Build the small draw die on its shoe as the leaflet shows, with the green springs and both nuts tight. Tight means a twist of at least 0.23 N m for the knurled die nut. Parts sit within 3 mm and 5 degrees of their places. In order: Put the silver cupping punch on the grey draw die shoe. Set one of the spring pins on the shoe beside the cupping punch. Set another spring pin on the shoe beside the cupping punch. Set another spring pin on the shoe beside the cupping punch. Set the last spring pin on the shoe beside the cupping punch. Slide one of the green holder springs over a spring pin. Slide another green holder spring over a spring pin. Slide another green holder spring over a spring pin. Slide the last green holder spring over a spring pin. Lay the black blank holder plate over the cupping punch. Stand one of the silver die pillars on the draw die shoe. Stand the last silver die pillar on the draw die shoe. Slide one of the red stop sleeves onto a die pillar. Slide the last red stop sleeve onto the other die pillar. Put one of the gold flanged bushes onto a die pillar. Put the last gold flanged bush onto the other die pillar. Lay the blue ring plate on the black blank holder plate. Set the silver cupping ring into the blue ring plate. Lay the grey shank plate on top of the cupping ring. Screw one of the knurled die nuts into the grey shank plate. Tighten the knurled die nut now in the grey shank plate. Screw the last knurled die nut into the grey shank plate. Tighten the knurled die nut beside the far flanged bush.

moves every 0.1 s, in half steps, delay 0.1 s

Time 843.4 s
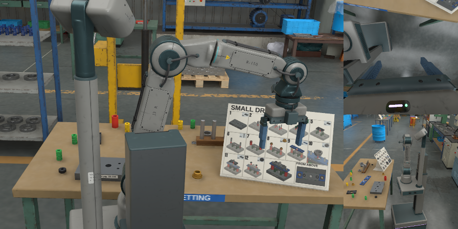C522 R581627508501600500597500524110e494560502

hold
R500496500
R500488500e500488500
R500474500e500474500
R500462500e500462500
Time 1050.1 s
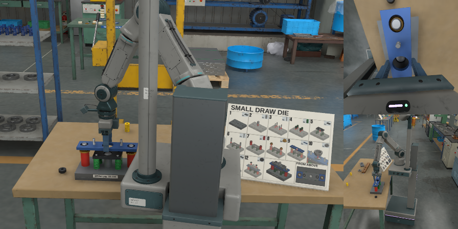C522 R438674591500600500501500600057e480542575

R500504498
hold
hold
hold
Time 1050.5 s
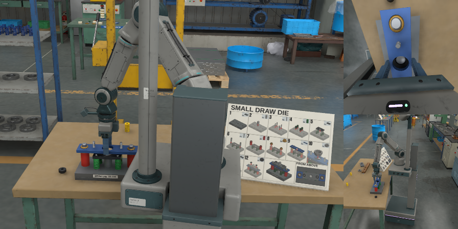C522 R438677590500600500501500600057e479543576

R500500500500500500514
R500500500500500500512
hold
hold
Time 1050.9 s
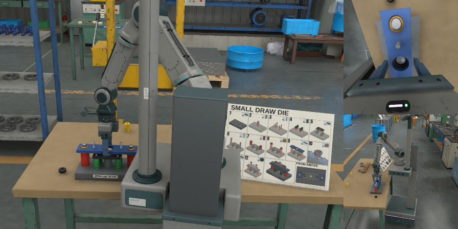C522 R438677591500600500501500600069e479543576

hold
hold
R502478500
R504454502500502500500
R511442507500508500500
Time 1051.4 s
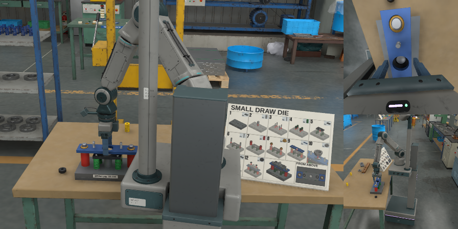C522 R438676591500600500501500600069e480542575

R519444514500514500500e536466475
R537454533500522500500
R559466549500528500504
R576482563500532500500
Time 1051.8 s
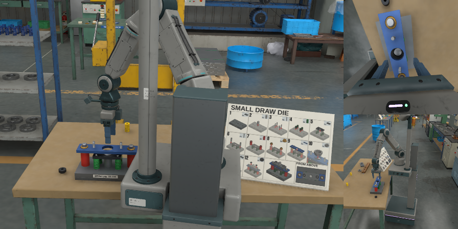C522 R444663595500600501514499599071e490534571

R585494570500536500497
R587506574500536500500
R585514574500536500500
R585518574500538500500
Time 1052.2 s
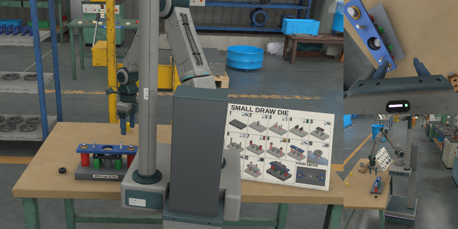C522 R462663610500600501538500592070e499534576

R585516572500538500500
R589512572500536500500
R591512572500536498500
R591518572500536498500
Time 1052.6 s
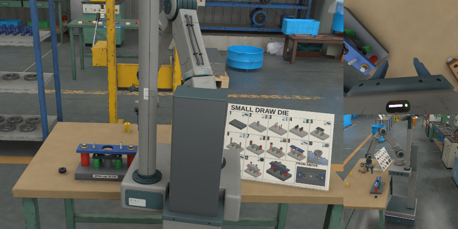C522 R480666625500600500562500578070e507537584

R587522570500536500500
R583522571502536500500
R581520573502536500500
R583518573500536500500
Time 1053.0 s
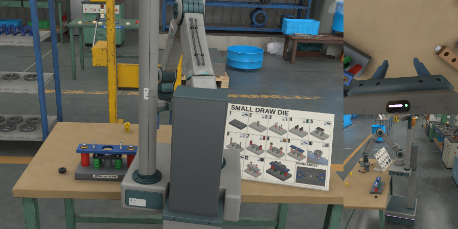C522 R497670641500600500581500559070e514543592

R589516572500536500500
R589514570500536500500
R585512570502534500500
R583510573500534500500
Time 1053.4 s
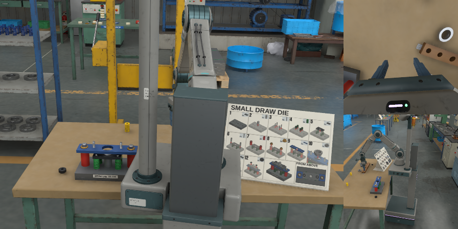C522 R515674656500600500593500536070e522551600

R584510577500536500500
R586512576500536498500
R585514572502534500500
R578522563502532500500
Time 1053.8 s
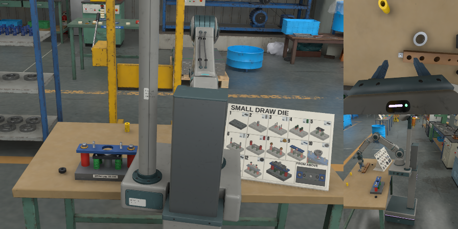C522 R533676672500600499599500511070e529562608

R567530554502528500500
R546538538500522500500
R528540523500516500500
R515532511502510500500
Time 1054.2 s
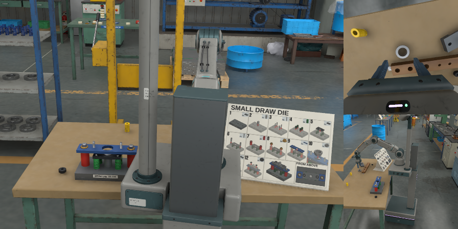C522 R545683682500600499600500492070e534574614

R506520503
R500510500
hold
hold
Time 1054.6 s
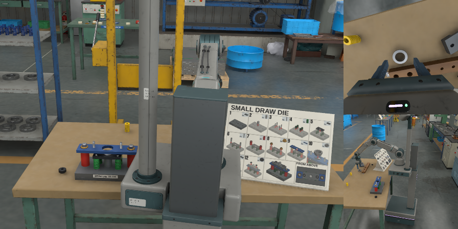C522 R546687683500600500599500489070e535576615

hold
R500512498
R500528498
R498538496
R498538496
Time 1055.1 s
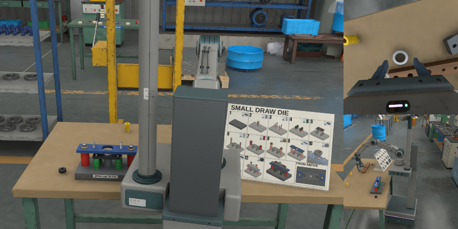C522 R546691683500600500599500489070e535579616

R498534498
R500526500
R500518500
R498508500
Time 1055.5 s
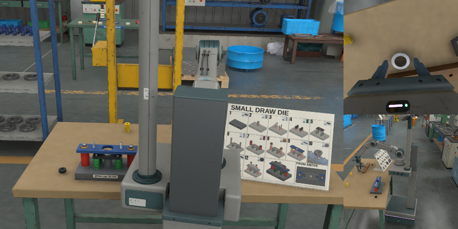C522 R546697683500600500599500489070e535583617

hold
hold
R500500500500500500460
R500500500500500500460
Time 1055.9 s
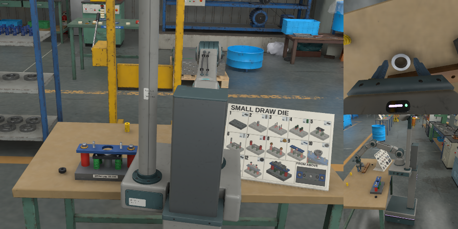C522 R545698683500600500599500489070e535583617

R500500500500500500460
R500500498500500500490
R500500498500500498490
R500500500498500498490
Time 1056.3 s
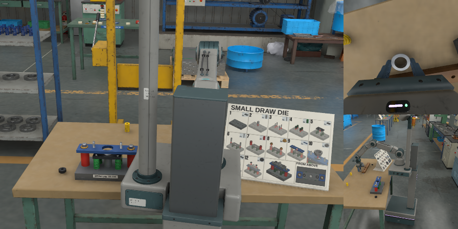C522 R545698682500600500599500489052e534583617

hold
hold
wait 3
R502494500
R502484500
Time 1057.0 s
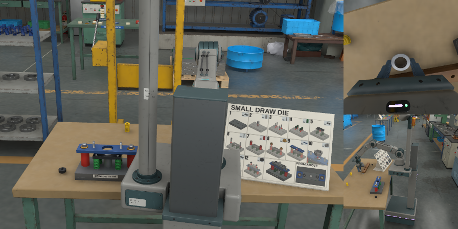C522 R545698683501600499599499489052e534584617

R500468500
R496458498
R498460498
R502474498
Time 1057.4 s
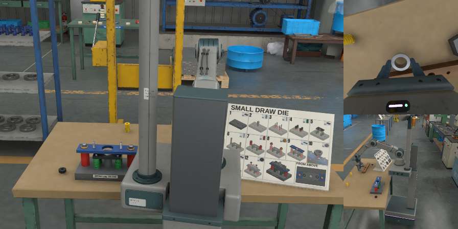C522 R545692682501600499599499489052e534580616

R504488500
R502496500
hold
hold
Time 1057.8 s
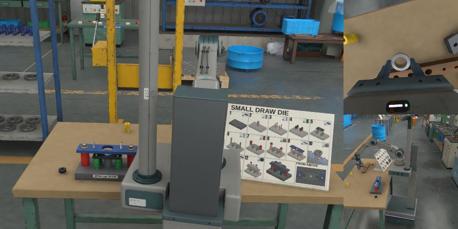C522 R546689682501600499599499489052e534577615

R487486489502494500500
R471472475500486500500
R445460451500476500500
R425462433500468502500
